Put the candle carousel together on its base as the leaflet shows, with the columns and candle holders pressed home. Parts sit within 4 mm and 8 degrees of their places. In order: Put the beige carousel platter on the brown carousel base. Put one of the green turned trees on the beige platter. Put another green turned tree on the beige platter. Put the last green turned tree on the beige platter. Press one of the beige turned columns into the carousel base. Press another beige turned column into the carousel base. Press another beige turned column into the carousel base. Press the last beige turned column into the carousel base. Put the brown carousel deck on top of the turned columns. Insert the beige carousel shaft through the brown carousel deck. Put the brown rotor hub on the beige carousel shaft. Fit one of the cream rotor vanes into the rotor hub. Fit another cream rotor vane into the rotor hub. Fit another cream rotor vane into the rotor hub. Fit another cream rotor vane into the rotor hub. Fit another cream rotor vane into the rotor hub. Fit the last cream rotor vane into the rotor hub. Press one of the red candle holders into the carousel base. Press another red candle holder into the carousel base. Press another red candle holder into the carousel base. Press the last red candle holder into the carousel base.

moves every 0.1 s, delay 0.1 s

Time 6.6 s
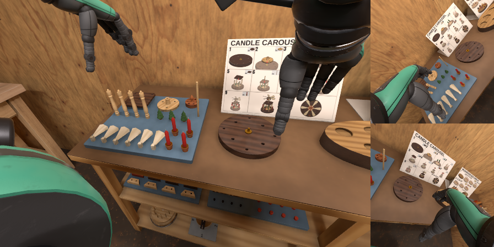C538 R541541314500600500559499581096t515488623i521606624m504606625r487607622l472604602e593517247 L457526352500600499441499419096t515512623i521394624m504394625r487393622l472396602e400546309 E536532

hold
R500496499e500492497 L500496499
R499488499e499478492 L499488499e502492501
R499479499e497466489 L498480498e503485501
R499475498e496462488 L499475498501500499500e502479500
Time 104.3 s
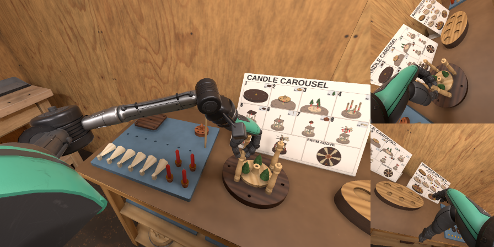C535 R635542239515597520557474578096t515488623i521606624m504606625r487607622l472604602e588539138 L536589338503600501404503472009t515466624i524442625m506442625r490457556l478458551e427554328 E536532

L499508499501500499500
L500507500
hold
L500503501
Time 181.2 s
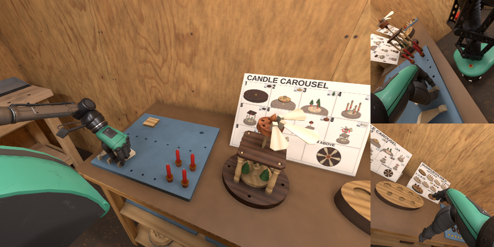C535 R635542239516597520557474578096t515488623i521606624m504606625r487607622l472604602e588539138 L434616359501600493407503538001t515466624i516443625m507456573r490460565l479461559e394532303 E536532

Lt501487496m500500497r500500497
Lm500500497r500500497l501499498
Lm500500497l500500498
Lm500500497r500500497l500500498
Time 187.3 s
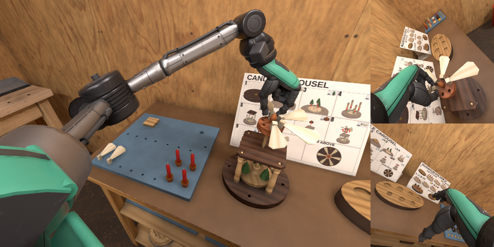C535 R635542239516597520557474578096t515488623i521606624m504606625r487607622l472604602e588539138 L555561348495600503403495522007t515469624i516438626m507455563r490457556l478458551e457539336 E536532

L500495500
L499493500t500501500i500499500m500502503r500500503l500501503
L497489500m500500504r500501504
L494485500m499501507r500504505l501502506
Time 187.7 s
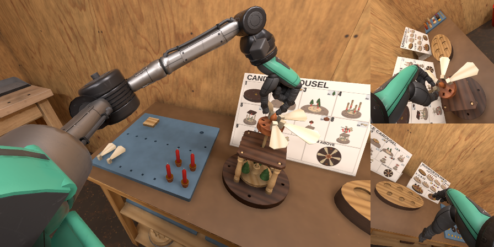C535 R635542239516597520557474578096t515488623i521606624m504606625r487607622l472604602e588539138 L555559348495600503403495522007t515469624i516438626m507456565r490457557l478459553e457537336 E536532

L481487502m499500504r500502505
L467493503499501500500r500500504l500500503
L453501506m500500502r500499503l500500502
L444507507499502499500r500500502l500500502e449505493
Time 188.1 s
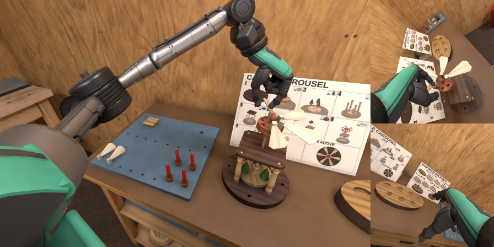C535 R635542239515597521557474578096t515488623i521606624m504606625r487607622l472604602e588539139 L544554349496600503403495523008t515469624i516437626m506456570r490459563l478460557e446538335 E536532

L440513507m500500502r500500502e444505488
L439515507498502500500m500500502r500500502e445504483
L439518507498503500500m500500502r500500501
L440519507498503500500m500500502
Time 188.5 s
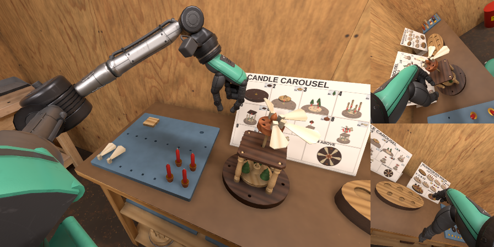C535 R635542238515597521557474578096t515488623i521606624m504606625r487607622l472604602e588539138 L519560352497600502403497525008t515469624i516437626m506456572r490459566l479460559e422539328 E536532

L440521507498503500500m500500502
L440521507498503500500
L441522507498503500500
L442524507498503500500
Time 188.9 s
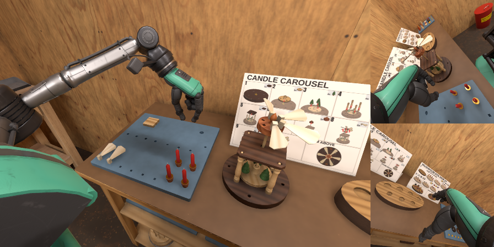C535 R635542239515597521557474578096t515488623i521606624m504606625r487607622l472604602e588539138 L493569355499600500404499529008t515469624i516437626m506457574r490459566l479460559e404536315 E536532

L442525507498503500500
L442525507498503500500
L442526507498503501500
L443526507498503501500
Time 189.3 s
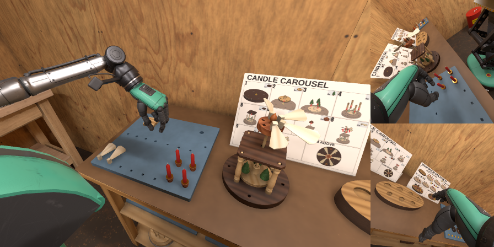C535 R635542239515597521557474578096t515488623i521606624m504606625r487607622l472604602e588539138 L467580358499600497406500533008t515469624i516437626m506457574r490459566l479460559e395530304 E536532

L444527507498502500500
L445529507498502500500e495499492
L446531507499502500500e497503496
L448532506499502500500
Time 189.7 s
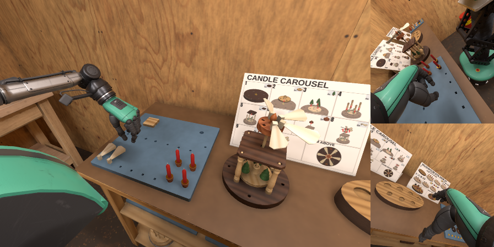C535 R635542239515597521557474578096t515488623i521606624m504606625r487607622l472604602e588539138 L443593361500600494407502536008t515469624i516437626m506457574r490459566l479460559e392529300 E536532

L454533505499502500500
L463532505499502501500
L476526503
L487520501
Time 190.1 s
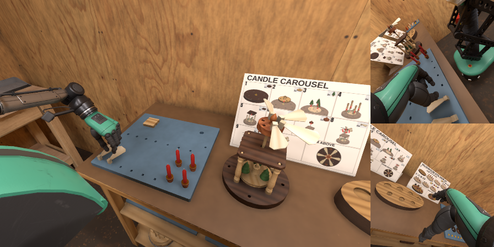C535 R635542239516597520557474578096t515488623i521606624m504606625r487607622l472604602e588539138 L424607363500600493408503538008t515469624i516437626m506457574r490459566l479460559e394532303 E536532

L494511501
hold
hold
hold
